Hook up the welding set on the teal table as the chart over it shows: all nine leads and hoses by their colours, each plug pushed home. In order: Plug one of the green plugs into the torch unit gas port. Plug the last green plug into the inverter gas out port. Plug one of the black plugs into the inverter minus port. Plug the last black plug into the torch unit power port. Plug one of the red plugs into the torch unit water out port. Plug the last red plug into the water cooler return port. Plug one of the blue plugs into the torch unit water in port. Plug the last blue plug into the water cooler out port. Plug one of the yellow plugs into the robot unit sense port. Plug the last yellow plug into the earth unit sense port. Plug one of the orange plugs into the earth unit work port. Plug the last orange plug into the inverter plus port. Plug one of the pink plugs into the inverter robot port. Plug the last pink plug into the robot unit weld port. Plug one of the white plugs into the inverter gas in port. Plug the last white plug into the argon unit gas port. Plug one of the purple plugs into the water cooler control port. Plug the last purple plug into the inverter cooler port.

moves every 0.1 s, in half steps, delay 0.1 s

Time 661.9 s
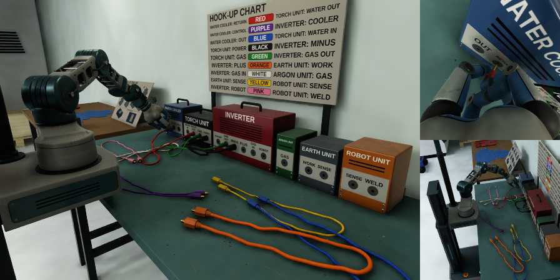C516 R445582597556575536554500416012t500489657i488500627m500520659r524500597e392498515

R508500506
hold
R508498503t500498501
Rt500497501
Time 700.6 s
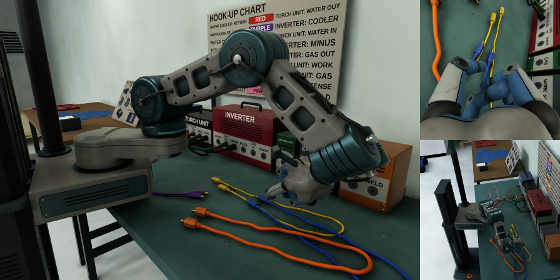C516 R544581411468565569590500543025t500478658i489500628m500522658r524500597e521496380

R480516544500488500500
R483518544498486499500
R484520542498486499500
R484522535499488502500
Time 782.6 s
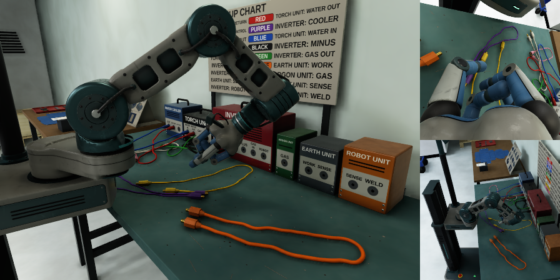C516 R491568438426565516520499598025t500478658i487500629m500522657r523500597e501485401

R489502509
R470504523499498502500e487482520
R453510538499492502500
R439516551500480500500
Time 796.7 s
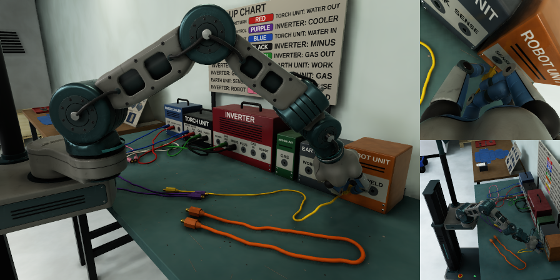C516 R591581415552575541562500422012t500486658i487500629m500516657r523500597e502489382

R510502514496498502500
R508500510
R506500506
hold
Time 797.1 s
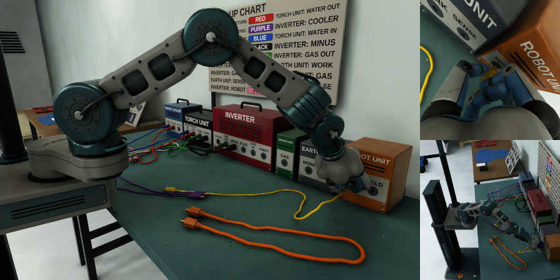C516 R592581418551576541563500422012t500486658i487500629m500516657r523500597e503489384

R501500498
hold
hold
hold
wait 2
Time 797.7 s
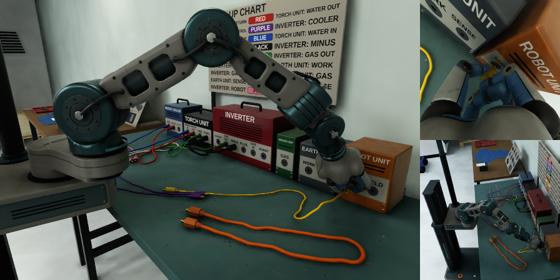C516 R593581418551576541563499422012t500486658i487500629m500516657r523500597e503490384

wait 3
R502500501
R506500506
R507500507
R506500506
hold
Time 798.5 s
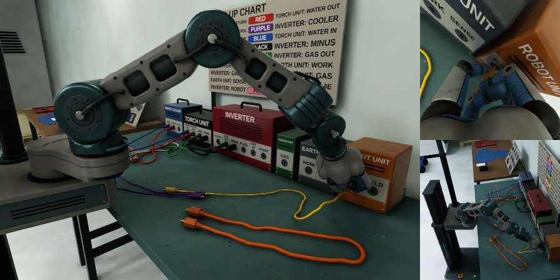C516 R593582418551576541563500422012t500486658i487500629m500516657r523500597e504490385

R503500502500498500500t500501499
hold
Rt500502499
Rt500505498
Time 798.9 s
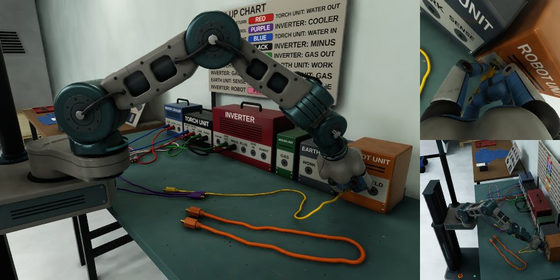C516 R594582418550576541563500423012t500484658i487500629m500515656r523500597e504490385

Rt500508497
Rt500511496
R502498504
R503498507
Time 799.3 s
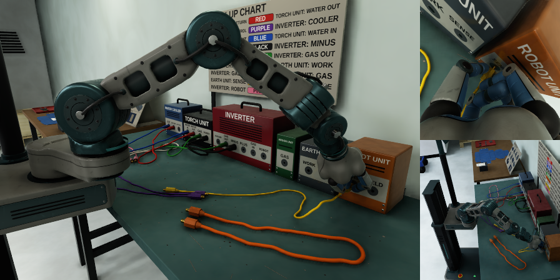C516 R594582418550576541563500423012t500485658i487500629m500515656r523500597e504490385

R506498509t500502498
R508498510t500503497
R507498512
R505498511t500506497
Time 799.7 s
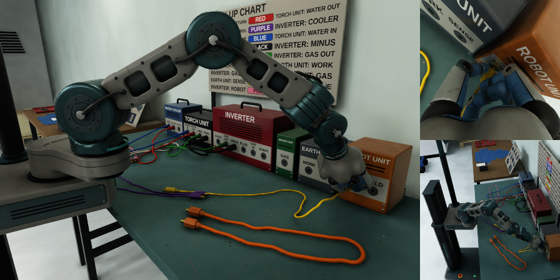C516 R594581419550576541563500422012t500484658i487500628m500515656r523500597e504491385

Rt500509497
Rt500511496
hold
Rt500502500
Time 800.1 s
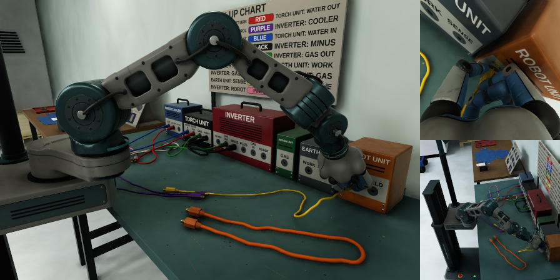C516 R594581419550576541563500422011t500485658i487500628m500515656r523500597e504491386

Rt500502499
Rt500493499m500505500
Rt500493499
Rt500493498
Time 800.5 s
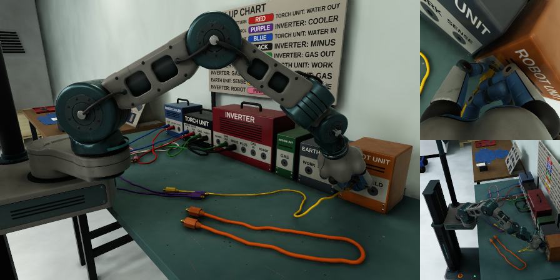C516 R595581419551576541563500422017t500482658i486500628m500517656r523500597e504491386

Rt500494500m500506500
Rt500498501m500503500
Rt500501501
hold
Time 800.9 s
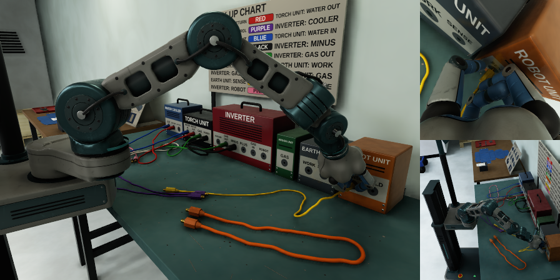C516 R595581419551576541563500422029t500475657i486500628m500523656r523500597e504491386

Rm500499500
hold
Ri501500500
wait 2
R495496504
R488494499
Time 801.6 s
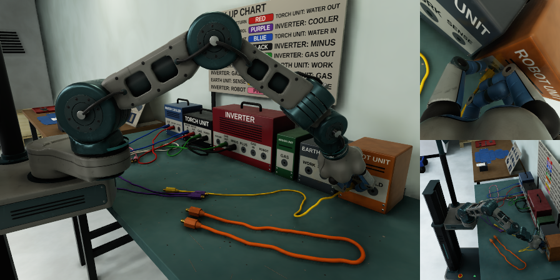C516 R594581420551576541563500422026t500477658i487500628m500522656r523500597e504490385

R483494493498500503500
R481500489497500505500m500500501
R481504489
R484506492
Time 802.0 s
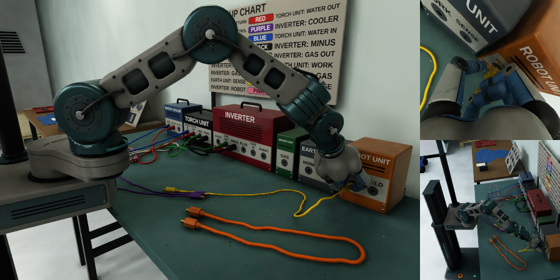C516 R591581418549577540563500423026t500477658i487500628m500522657r523500597e502488385

R487508491501500498500
R490510493504500493500
hold
R497502501502500497500
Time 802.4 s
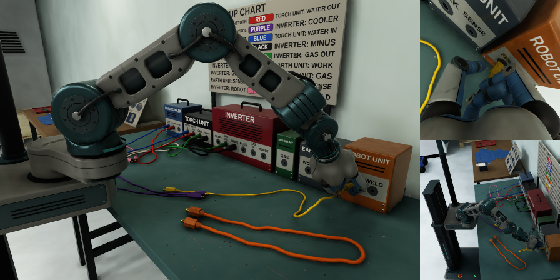C516 R589582417551575541563500423026t500477658i487500628m500522657r523500597e501488383

R499500502
hold
hold
R499502497502498501500
R499502494
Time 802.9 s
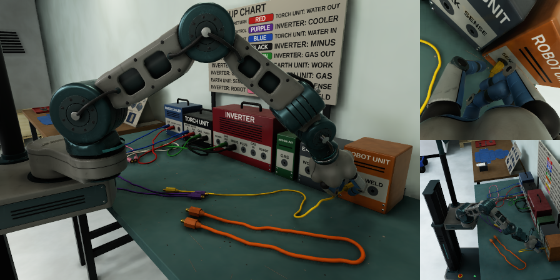C516 R588582417552575542563499423026t500477658i487500628m500522657r523500597e501488383

R498502492
R499500497i499500500
Rt500501500
hold
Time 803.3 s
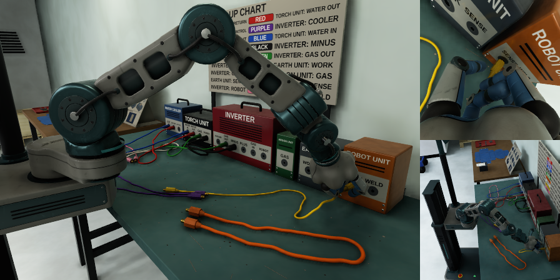C516 R588583416551574543564500423026t500477658i487500629m500522657r523500597e501488382

hold
Rt500507502m500493499
Rt500507501
Rt500509500m500492499
Rt500508498m500492497
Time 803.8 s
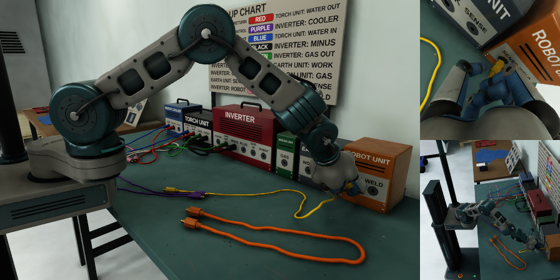C516 R588583416551574543564500423015t500484659i487500629m500518657r523500597e501488382

Rm500491497
Rt500504498
Rt500505498m500492497
Rt500507497
Rt500508496
Rt500509496
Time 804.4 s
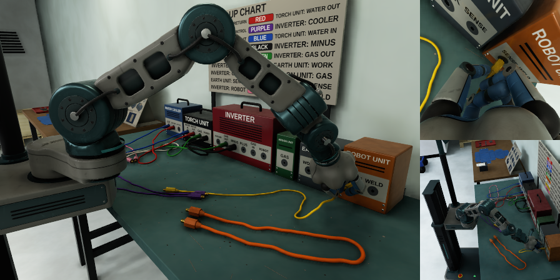C516 R588583416551575543564500423006t500490658i487500629m500515657r523500597e501488382

Rt500509496
hold
hold
R504496501
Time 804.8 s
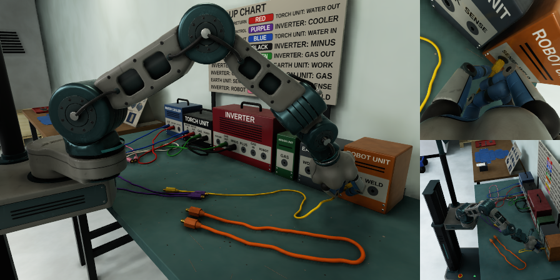C516 R588583416551575543564500423005t500491658i487500629m500516657r523500597e501488382

R509494501
R511494505
R512496508t500498499
R512498511
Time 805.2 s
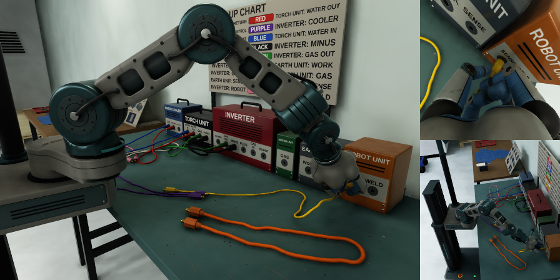C516 R589582415551575543564501423005t500492658i487500629m500516657r523500597e502488382

R514498512t500497499
R514496514t500500499
R515494517t500503500
R514496519t500506501
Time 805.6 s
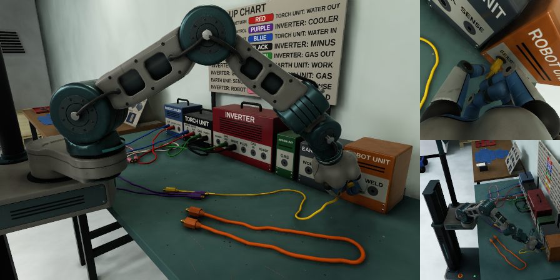C516 R589582415551575542563501423006t500488657i487500629m500513656r523500597e502489382

hold
R510496514
Rt500501499
Rt500500497
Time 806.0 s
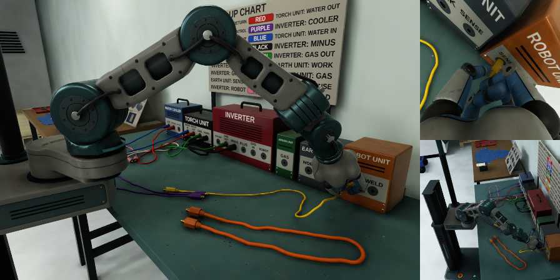C516 R590582416551575542564501423006t500491659i487500629m500515657r523500597e502489383

R509498508t500498498
R502498501t500500497
R499498497t500502498
R499498497t500505499
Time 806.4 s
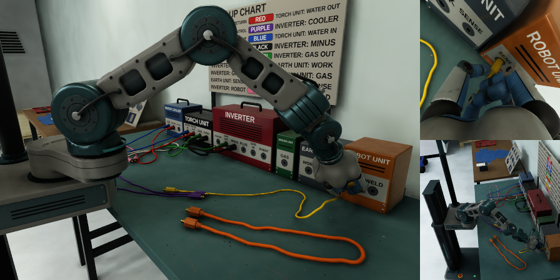C516 R590582416551575542564500423007t500488656i487500629m500514656r523500597e502489382

hold
hold
Rt500502501
R501500498t500493500m500505500
hold
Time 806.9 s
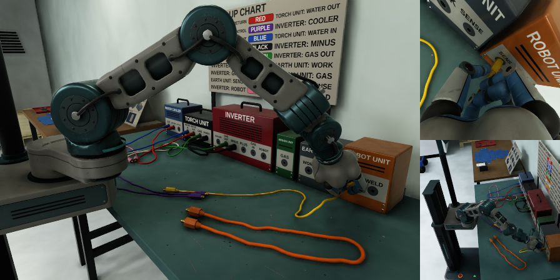C516 R590582416551575543564500423006t500489658i487500629m500514657r523500597e502489382

R502500501t500492499m500505500
Rt500491499m500505499
Rt500495500m500505500
Rm500503501
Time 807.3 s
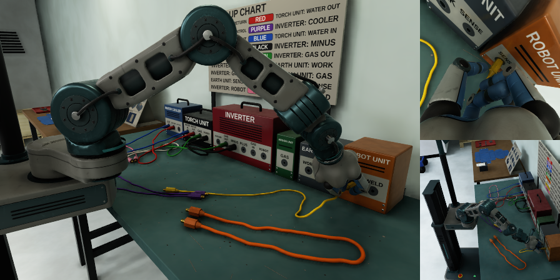C516 R590582416551574543564500423023t500478657i487500629m500520656r523500597e502489382

hold
hold
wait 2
R486482493500498500500
R468464486500494500500e469472479
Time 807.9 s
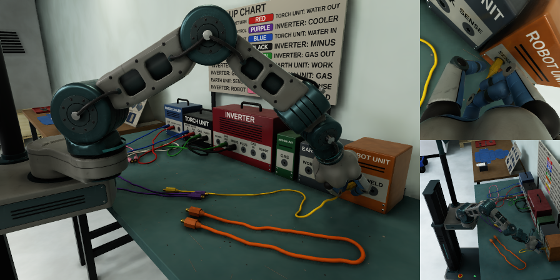C516 R589581415551575543564500423026t500477657i487500629m500523657r523500597e501488381

R457458485501482498500
R451464491503468499500
R446470497503460499500
R437472501503454499500
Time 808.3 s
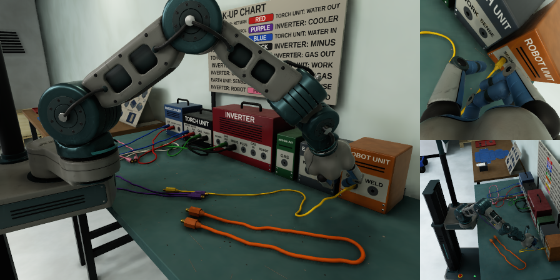C516 R579573413543574552577500437026t500478657i487500629m500522657r523500597e495484374

R426476506504448498500
R423480511504444498500
R417486516503442499500
R409488521504438501500
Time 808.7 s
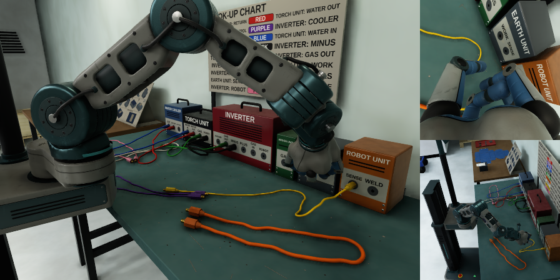C516 R565569415525572565594499465026t500478657i487500629m500522657r523500597e493484369

R404494524504434501500
R404498527504432501500
R404500532504432501500
R403504533503432502500e524530518
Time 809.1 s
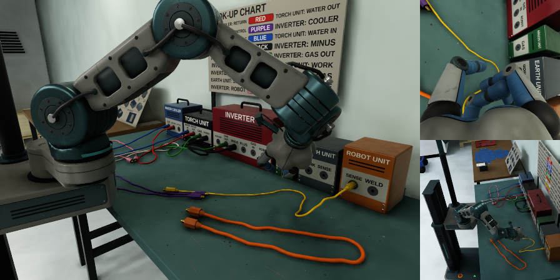C516 R544568420494571571600499509026t500478657i487500629m500522657r523500597e495486368

R404508534503432502500
R404510534503432502500
R404512539504432505500e528504555
R405516540502434504500e529492568
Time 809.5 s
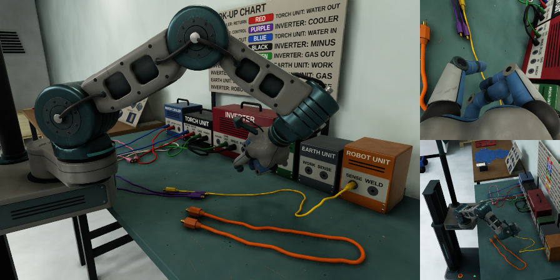C516 R524569427462569562584499554026t500478657i487500629m500522657r523500597e498490373

R411518539502438504500e525484574
R415520537502440504500e517490574
R422520534501444503500e511502570
R428522531501448503500
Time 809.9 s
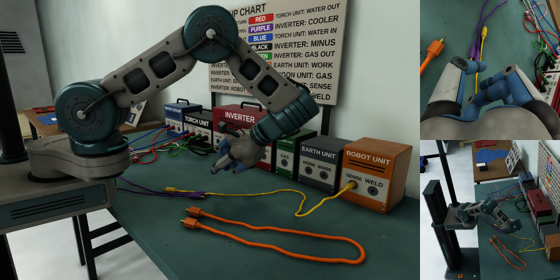C516 R503573434436567538550499587026t500478657i487500629m500522657r523500597e503488390

R436524527501454503500
R444526525501460503500
R453528519499470502500
R465526513499480502500
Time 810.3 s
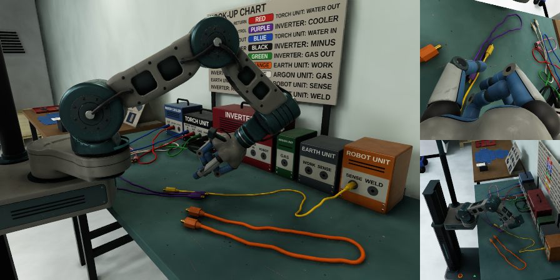C516 R492578439427565520525499597026t500478657i487500629m500522657r523500597e503491398

R481516507500490500500
R495508504500496500500
hold
hold
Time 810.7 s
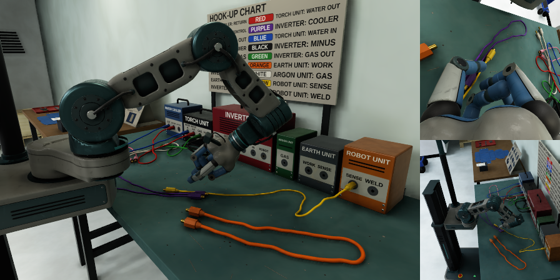C516 R488581440425565514518500598026t500478657i487500629m500522657r523500597e502493403

R500498500
Rt500507501m500495500
hold
Rt500509500m500495500
Rm500495500
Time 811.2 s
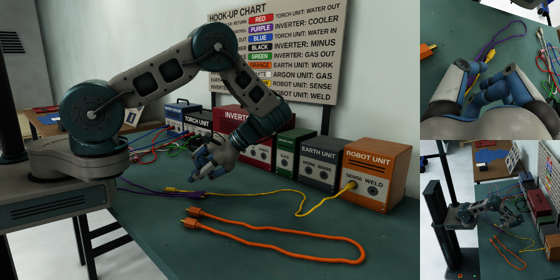C516 R488581440425565514519500598018t500483658i487500629m500519657r523500597e502492403

Rm500495500
Rm500495500
Rt500501500
hold
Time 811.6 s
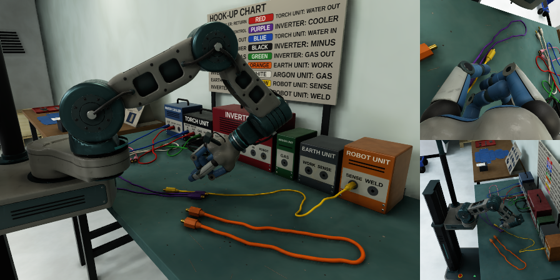C516 R488581440425565514519500598007t500488658i487500629m500514657r523500597e502492403

hold
hold
R484502502
R466504504
R456506504499500497500
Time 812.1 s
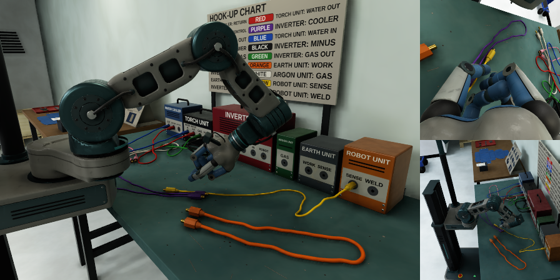C516 R486581440425565514519500598004t500489658i487500629m500512657r523500597e500492403

R453510505498500492500
R456514504498500492500
R457516503498500492500
R464520503498500492500
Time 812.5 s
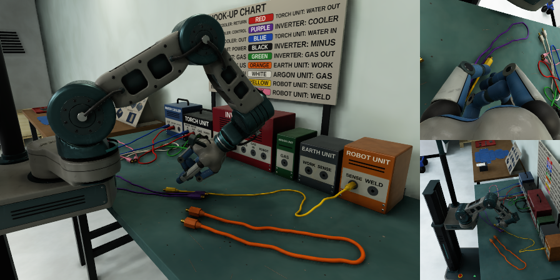C516 R477584441428568514519500598004t500489658i487500629m500512657r523500597e493488403

R471520504498500492500
R478520504
R484520502498500496500
R491518499
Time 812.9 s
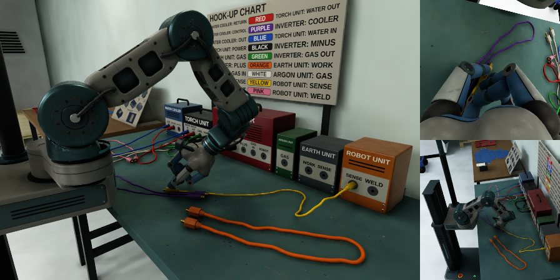C516 R472587441431571513519500598004t500489658i487500629m500512657r523500597e489487403

R494514501
hold
R501504503
R502502511m500499500e499508504
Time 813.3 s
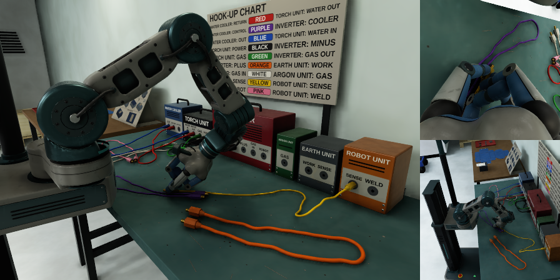C516 R471590442432572513518500598004t500489658i487500629m500512657r523500597e489488404

R504502522
R505502528
R506502531t500501499m500499501
R506502531t500502498m500500501
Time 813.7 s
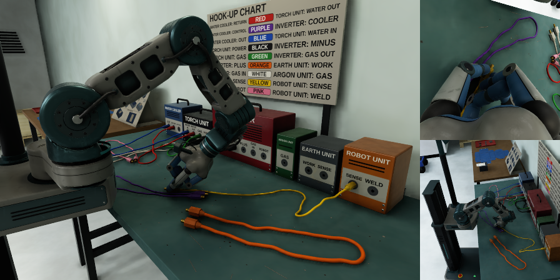C516 R471590445432572512518501598005t500487658i487500629m500511657r523500597e489489406

R504502529t500503498
R504502519
hold
R501496503
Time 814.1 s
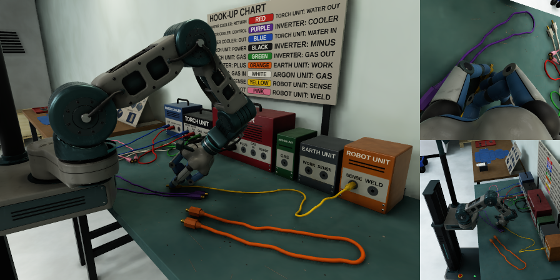C516 R472590450432572512518501598005t500488657i487500629m500511658r523500597e491490410

R501494503
R501494503t500500501m500500499
hold
hold
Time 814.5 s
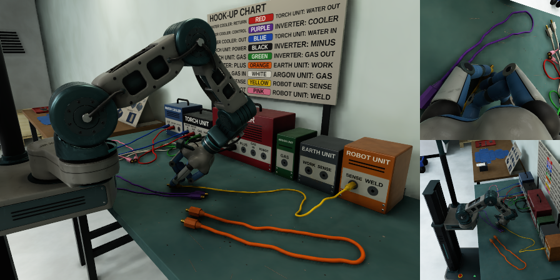C516 R472589450432572512519501598003t500489657i487500629m500511658r523500597e490489410

hold
hold
Rt500492499m500505500
hold
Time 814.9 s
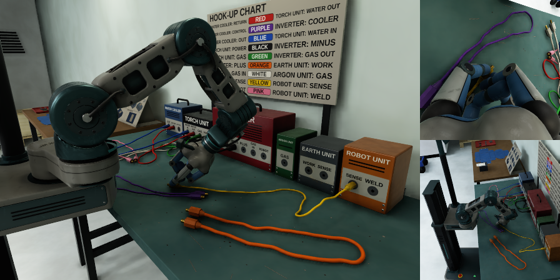C516 R472589450432572513519501598004t500488658i487500629m500512657r523500597e490489410

Rt500491500m500505500
Rm500505500
Rm500506500
hold
